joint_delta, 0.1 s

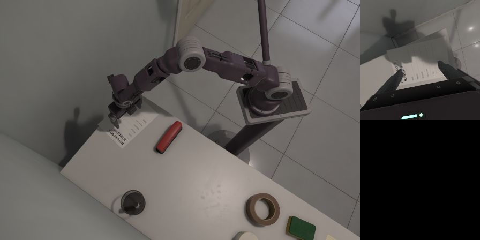R joints 12 61 16 76 -21 46 -115, 610 -79 854, 0 0 -100, -81 -58 0, 110. Camera 574 325 1844, -16 -33 -93, -98 20 9

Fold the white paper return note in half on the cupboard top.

R496536492496491468506500
